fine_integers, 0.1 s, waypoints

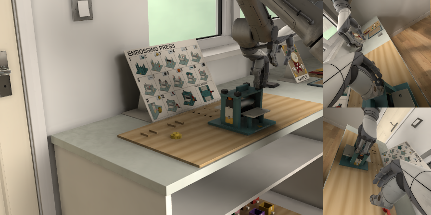R 565 -254 956, 1 0 -100, 51 86 1, 29, tips 15 28 134, 25 73 135, 7 73 135, -11 43 71. L 525 -47 912, 0 0 -100, -20 98 0, 22, tips 15 -31 134, 26 -68 136, 7 -70 135, -11 -43 71. Base. Camera -283 1229 1281, 69 -67 -29, -70 -71 -3
56533,-25435,95608,8310,30244,74,2942,1483,2763,13375,2547,7315,13536,689,7333,13510,-1112,4326,7087,52455,-4672,91150,-3164,31227,51,2172,1536,-3113,13412,2565,-6843,13566,663,-6968,13548,-1054,-4335,7134,0,0,0

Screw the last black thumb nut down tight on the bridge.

56534,-25439,95607,8385,30225,54,2936,1489,2757,13384,2591,7289,13489,690,7363,13530,-1114,4319,7040,52469,-4689,91083,-3134,31213,36,1489,1588,-3214,13408,2565,-6358,13566,663,-6480,13547,-1056,-4333,7143,-4,-16,0
